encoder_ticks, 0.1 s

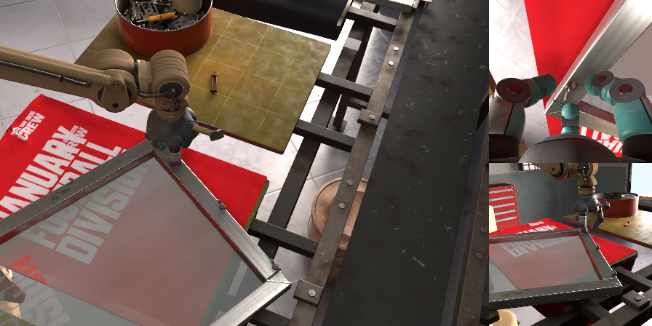R joints 13 62 117 0 90 151, 732 -158 56, -1 0 -100, -96 -28 1, 37, tips 0 -28 120, 25 15 120, -25 14 120. Torso joints 228. Camera 542 -850 1001, 27 52 -81, 92 -39 6
2192,2756,3382,2047,3076,3768,37,0,-28,120,25,15,120,-25,14,120,228

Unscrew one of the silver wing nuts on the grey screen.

2192,2758,3383,2047,3076,3768,17,0,-19,119,15,8,122,-15,8,122,228
